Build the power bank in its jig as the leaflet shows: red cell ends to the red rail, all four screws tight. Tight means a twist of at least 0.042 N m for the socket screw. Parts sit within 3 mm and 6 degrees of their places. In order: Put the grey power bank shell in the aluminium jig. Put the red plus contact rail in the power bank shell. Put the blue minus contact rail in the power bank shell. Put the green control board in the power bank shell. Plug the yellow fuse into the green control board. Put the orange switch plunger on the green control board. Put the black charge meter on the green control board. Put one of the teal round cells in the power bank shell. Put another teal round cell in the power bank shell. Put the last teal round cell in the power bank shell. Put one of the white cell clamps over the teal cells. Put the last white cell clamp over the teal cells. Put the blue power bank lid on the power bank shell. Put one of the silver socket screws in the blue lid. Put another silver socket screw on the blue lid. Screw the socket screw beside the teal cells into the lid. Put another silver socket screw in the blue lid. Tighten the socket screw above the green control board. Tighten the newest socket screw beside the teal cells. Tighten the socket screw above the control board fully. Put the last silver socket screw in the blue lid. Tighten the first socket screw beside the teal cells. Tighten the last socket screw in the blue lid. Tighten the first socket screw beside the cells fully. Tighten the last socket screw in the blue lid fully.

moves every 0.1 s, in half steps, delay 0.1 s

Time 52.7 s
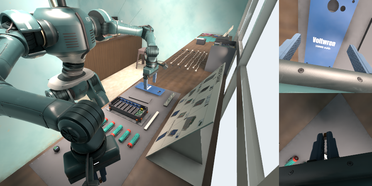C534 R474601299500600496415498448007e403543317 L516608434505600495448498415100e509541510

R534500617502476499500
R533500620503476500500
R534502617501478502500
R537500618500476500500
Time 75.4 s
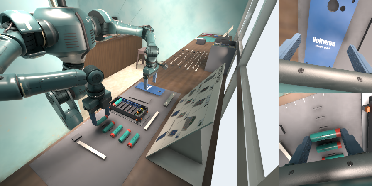C534 R457607356499600503561498579064e395542315 L516608434505600495448498415100e509541510

R515464519500562500500
R518484527500578500500e532496509
R520496530500590500500
R521500531500598500500
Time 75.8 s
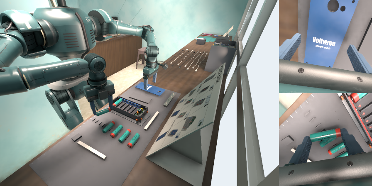C534 R459600360500600504591498541064e401542316 L516608434505600495448498415100e509541510

R523500533500602500500
R523500533500604500500
R520500533502606499500
R520500533500606500500
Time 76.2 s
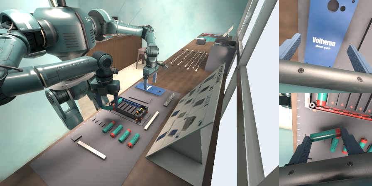C534 R462600368503600502595498469064e408545320 L516608434505600495448498415100e509541510

R521500531500604500500
R523498530500604500500
R521498531499606498500
R520498533500604500500
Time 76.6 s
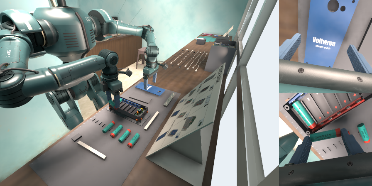C534 R466600376504600500547498412064e415549324 L516608434505600495448498415100e509541510

R520500530500600500500
R521500527500592500500
R517502525500578500500
R513500520500562500500
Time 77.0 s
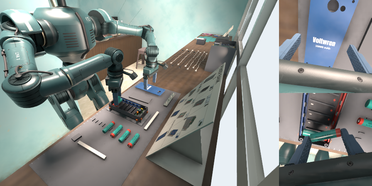C534 R471600383503600497480498402064e421553329 L516608434505600495448498415100e509541510

R509498516500550500500
R504500509500534500500
R502502506500520500500
R502500503500510500500
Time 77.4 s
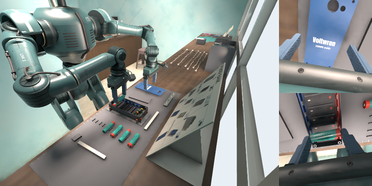C534 R473600386502600497450498413064e422554331 L516608434505600495448498415100e509541510

hold
hold
hold
R497504500
R497508500
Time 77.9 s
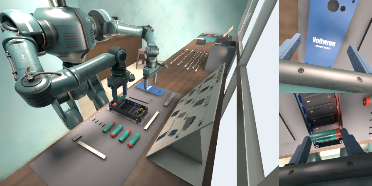C534 R473600387502600497448498415064e423554331 L516608434505600495448498415100e509541510

R498518501
R500526503
R501526502
R501520502
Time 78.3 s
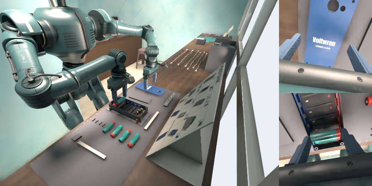C534 R473605387501600497448498415064e422556332 L516608434505600495448498415100e509541510

R500512500
R500506500
hold
R500502500
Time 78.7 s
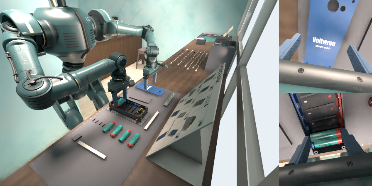C534 R473607387502600497448498415064e422557332 L516608434505600495448498415100e509541510

hold
hold
R500500500500500500514
R500500500500500500505
hold
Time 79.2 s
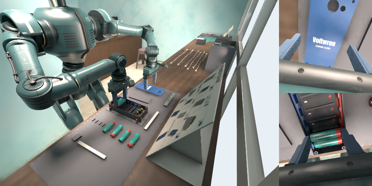C534 R473607387502600497448498415068e422557332 L516608434505600495448498415100e509541510

hold
R499498498
R499488498
R497478492
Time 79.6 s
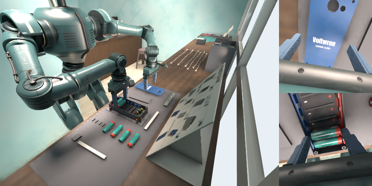C534 R473607387502600497448498415069e422557332 L516608434505600495448498415100e509541510

R494482472
R489492446
R479498413
R474500389500500500507
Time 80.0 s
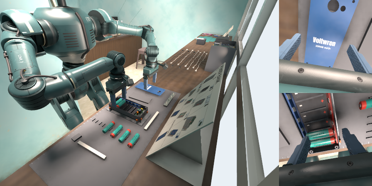C534 R471604379502600497448498415069e415554326 L516608434505600495448498415100e509541510

R470506385
R473512398
R478522424
R488530454
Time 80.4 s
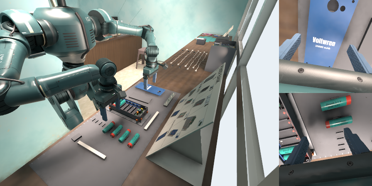C534 R465605357502600497448498415076e400552318 L516608434505600495448498415100e509541510

R494530479
R498522494
R500512500
hold
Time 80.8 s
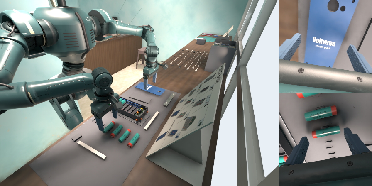C534 R464611353502600497448498415076e398553318 L516608434505600495448498415100e509541510

hold
hold
R497504502
R495512504
R494516502
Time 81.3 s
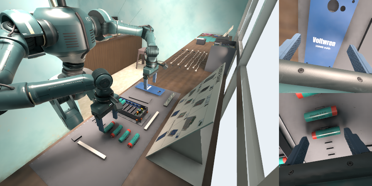C534 R464612353502600497448498415076e397554318 L516608434505600495448498415100e509541510

R496516501
R497512500
R500506500
R502502499
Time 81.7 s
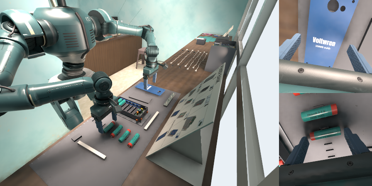C534 R463614353502600497448498415076e397555319 L516608434505600495448498415100e509541510

R502500499500500500484
R500500500
hold
hold
